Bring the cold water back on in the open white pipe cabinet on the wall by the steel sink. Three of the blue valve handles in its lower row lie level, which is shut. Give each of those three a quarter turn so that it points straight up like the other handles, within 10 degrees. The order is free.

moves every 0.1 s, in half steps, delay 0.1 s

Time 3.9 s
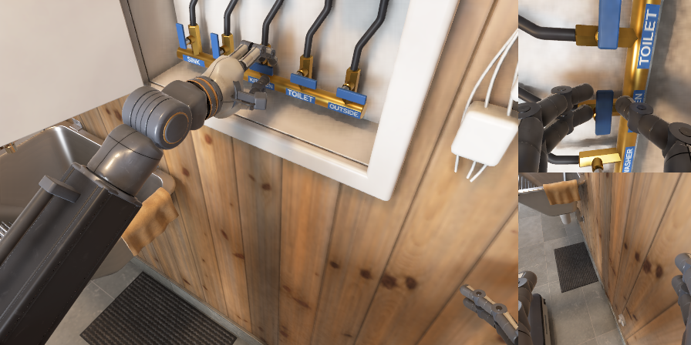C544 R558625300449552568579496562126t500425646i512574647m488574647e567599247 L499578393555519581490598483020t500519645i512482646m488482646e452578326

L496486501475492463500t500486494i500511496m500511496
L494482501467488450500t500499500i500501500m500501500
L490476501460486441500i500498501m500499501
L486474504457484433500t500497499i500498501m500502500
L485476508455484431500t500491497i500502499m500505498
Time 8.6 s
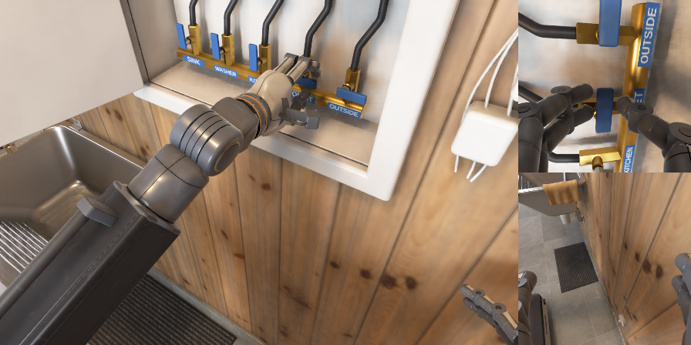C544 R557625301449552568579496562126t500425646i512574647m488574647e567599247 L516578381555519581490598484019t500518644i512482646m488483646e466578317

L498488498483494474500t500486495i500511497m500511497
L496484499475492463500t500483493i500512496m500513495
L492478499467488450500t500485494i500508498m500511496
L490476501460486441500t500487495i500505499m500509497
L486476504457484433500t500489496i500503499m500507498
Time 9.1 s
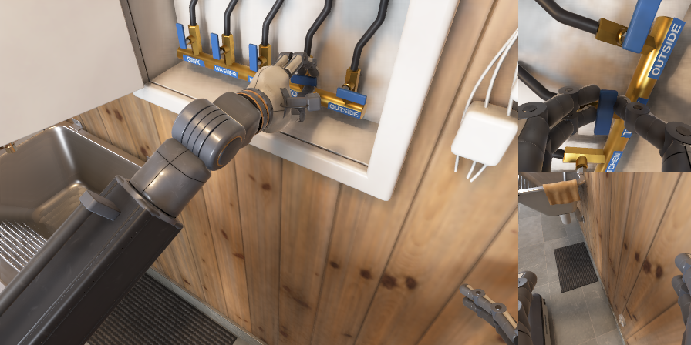C544 R558625301449552568579496562126t500425646i512574647m488574647e567599247 L517576382555519581515593467011t500516644i512489644m488487645e467576317

L483476506455484431500t500490496i500502499m500505498
L479480509455484431500t500492497i500501500m500503499
R498498498 L477482511455484431500t500493497i500499500m500502499
L476488513455482433500t500493498m500501500
L476492513457482435500t500493498
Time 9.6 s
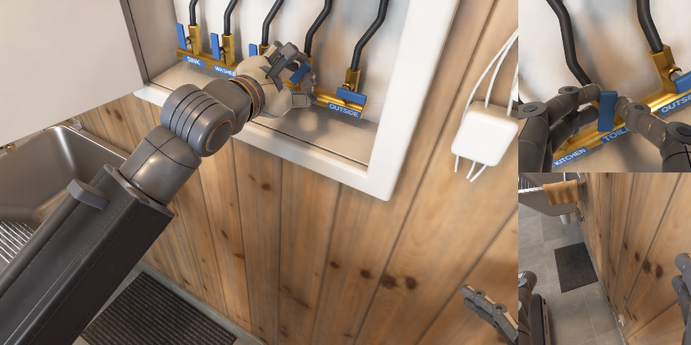C544 R558625300449552568579496562126t500425646i512574647m488574647e567599247 L514572383556519581566550443012t500517645i512488645m488487645e464573319

L477496513463486444500m500499500
L481500512470488454500i500501500m500501499
L485500510478492469500t500493498
L489502507485494480500
L489500507
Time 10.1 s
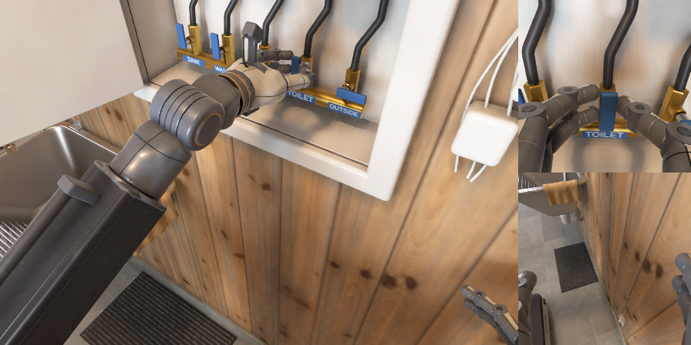C544 R558625300449552568579496562126t500425646i512574647m488574647e567599247 L511571385556519581583496444013t500518646i512488645m488488645e461572321

Lm500501500
hold
hold
L483498496t500494498i500498500m500499500
L478494483502500504500t500503499i500490501m500491501
L480494472510502513500t500511500i500482502m500482502
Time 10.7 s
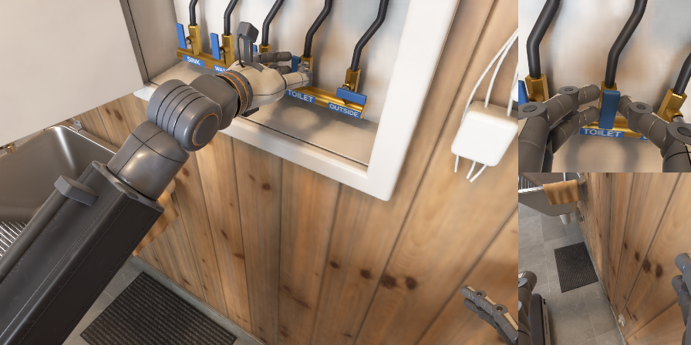C544 R558625300449552568579496562126t500425646i512574647m488574647e567599247 L509571384556519581583493445017t500521646i512486645m488487645e460572319

L490496467517504526500t500513499i500481501m500480501
R498496498 L511502464528508543500t500512500
L527504462535512556500i500493500
L538506463543516565500m500497500
L544508464547518570500
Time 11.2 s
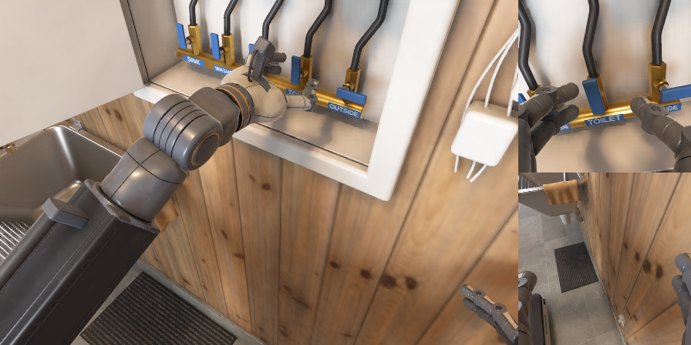C544 R558625300449552568579496562126t500425646i512574647m488574647e567599247 L513572375555519581572538442049t500534645i512468646m488467646e463573311

L544508468550518572500
L546510468550518574500
L546508466548518574500
L544508466547516570500
L539506471542514563500
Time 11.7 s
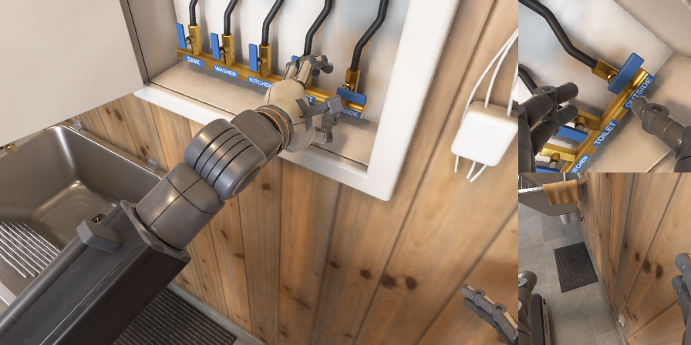C544 R558625300449552568579496562126t500425646i512574647m488574647e567599247 L525575367555519581521591464050t500534645i512467647m488467646e474575305

L531506476537514554500
L520502483525510537500
L513500488515506522500
L505498495507502511500
L500498498
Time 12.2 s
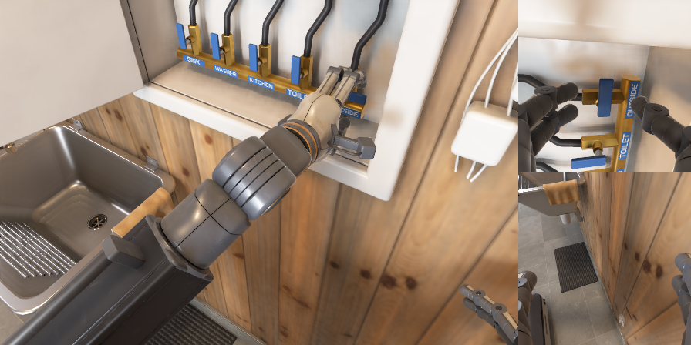C544 R558625300449552568579496562126t500425646i512574647m488574647e567599247 L530576363555519581490598484050t500534645i512467647m488467646e478576302

hold
hold
L501498506t500492500i500508500m500508500
L506502515t500488500i500512500m500512500
L511504523t500488500i500512500m500512500
L511504523t500488500i500512500m500512500
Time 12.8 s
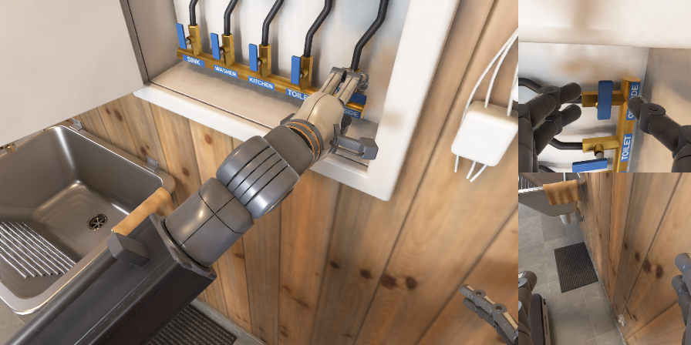C544 R558625300449552568579496562126t500425646i512574647m488574647e567599247 L531577365555519581490598484039t500528646i512473647m488472647e479576303

L511500519500502500500t500496499i500503499m500503499
L508500513500502498500t500489496i500509497m500508497
L503498508497500494500t500498500i500501500m500501500
L498496502492496487500t500491497i500507498m500507498
L496488499483494476500t500485495i500511497m500511497
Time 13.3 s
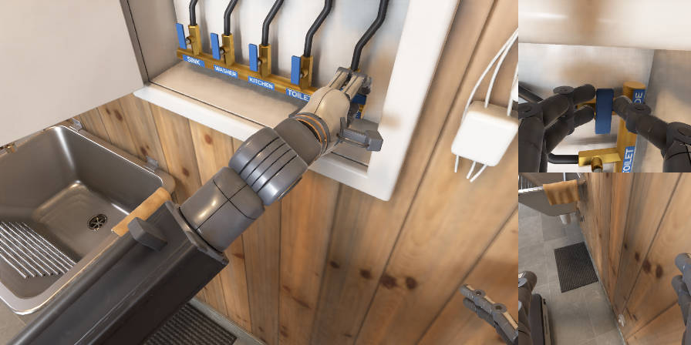C544 R558625300449552568579496562126t500425646i512574647m488574647e567599247 L534578370556519581492598482015t500516644i512484645m488483645e482577308

L496484499475492463500t500482492i500513495m500513495
L494478501467488450500t500484493i500510497m500512496
L490476501460486439500t500486494i500506498m500509497
L486474504455484433500t500488495i500504499m500507498
L483476508455484431500t500489496i500503499m500505498
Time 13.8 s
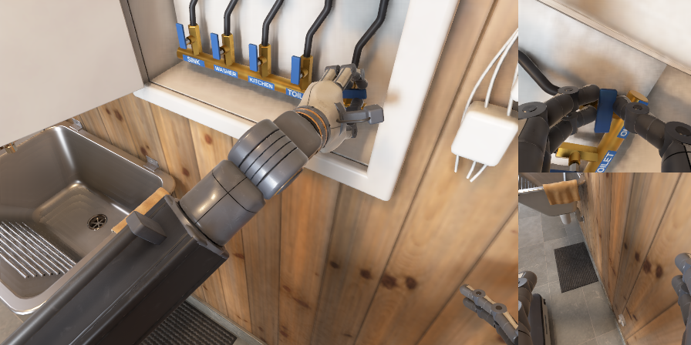C544 R558625300449552568579496562126t500425646i512574647m488574647e567599247 L533575370556519581532585458011t500516645i512488645m488486645e481574308

L479480511455484433500t500490496i500502499m500504499
L477484511455484433500t500491497i500501500m500502500
L477488513455482433500t500491497m500501500
L476492515455484435500t500492497i500501500m500499500
L478496515462486442500t500493497i500501500
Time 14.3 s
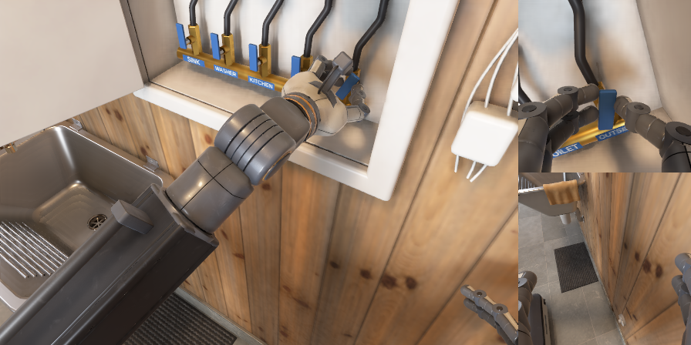C544 R558625300449552568579496562126t500425646i512574647m488574647e567599247 L530572372556519581575531441013t500517645i512487645m488487645e478572310

L479498513468488454500i500501500m500499500
L483500510478490469500t500493498i500499500m500501500
L487500510486494482500i500501500
L489500509495496491500t500491497i500502499m500502499
hold
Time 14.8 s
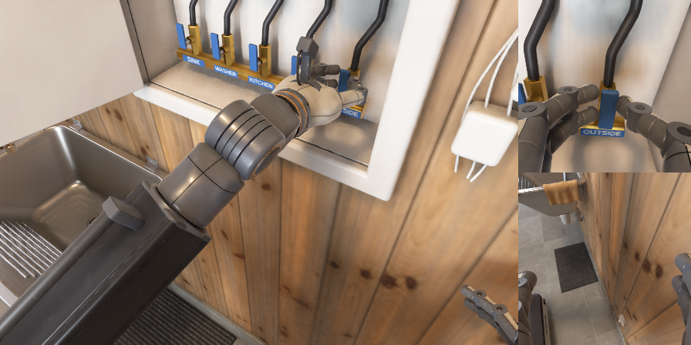C544 R558625300449552568579496562126t500425646i512574647m488574647e567599247 L528572373556519581583493444014t500519646i512487645m488487645e476572311

Lt500491497m500501500
hold
hold
L484500498t500495498i500496501m500496501
L476500489t500511501i500481503m500481503
L464498470t500529501i500470504m500471504
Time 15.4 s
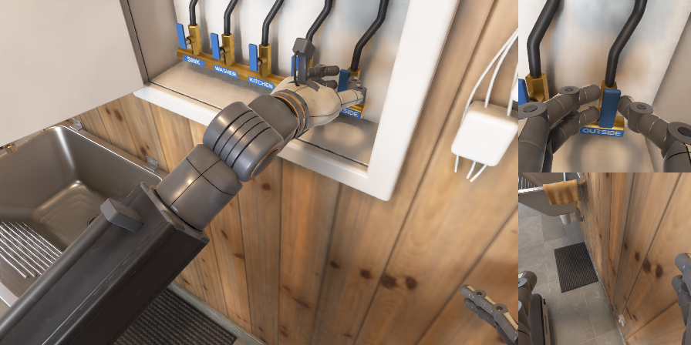C544 R558625301449552568579496562126t500425646i512574647m488574647e567599247 L527572372556519581583492445021t500523646i512485646m488484646e475573310

L454496454t500528501i500466502m500466502
L446494444t500527499i500471499m500472499
L439492447t500514498
L433488452m500491498
L436488456
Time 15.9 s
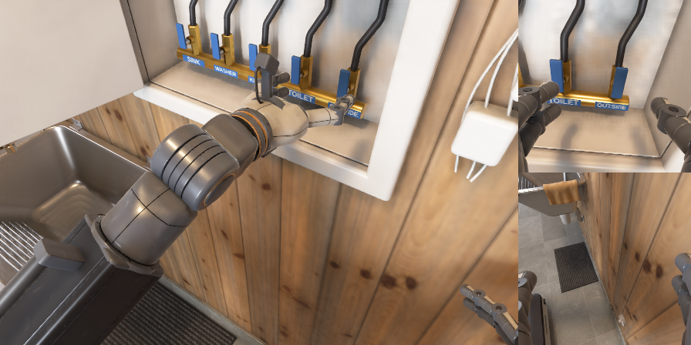C544 R558625300449552568579496562126t500425646i512574647m488574647e567599247 L514571361555519581583493445089t500554646i512448647m488448647e465573301

L449490468
L465492480
L481494492
L492496497
hold
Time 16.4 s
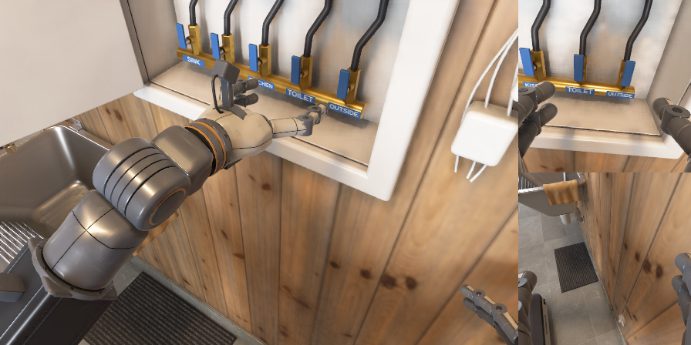C544 R558625300449552568579496562126t500425646i512574647m488574647e567599247 L505569356555519581583493445092t500555646i512446647m488446647e455572294

hold
hold
hold
hold
hold
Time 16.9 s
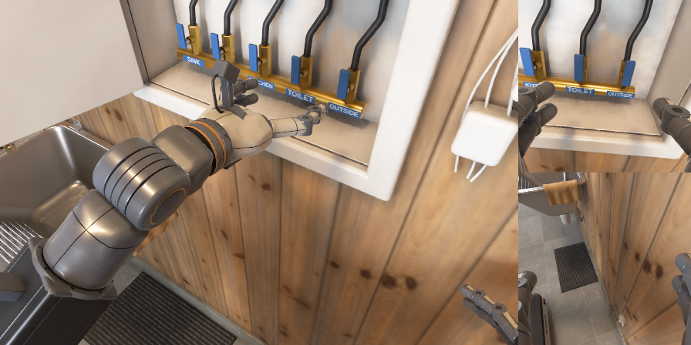C544 R558625300449552568579496562126t500425646i512574647m488574647e567599247 L505569356555519581583493445092t500555646i512446647m488446647e455572294

hold
hold
hold
hold
hold
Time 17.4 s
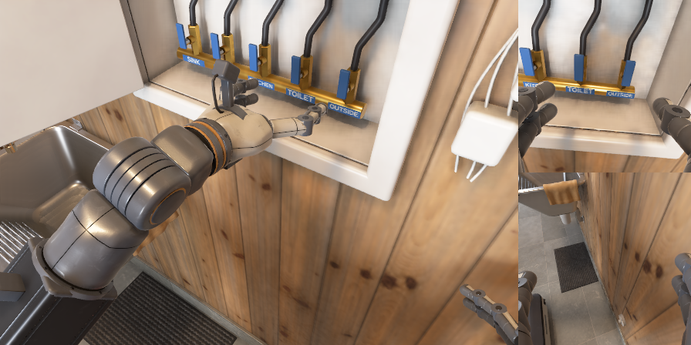C544 R558625300449552568579496562126t500425646i512574647m488574647e567599247 L505569356555519581583493445092t500555646i512446647m488446647e455572294

done
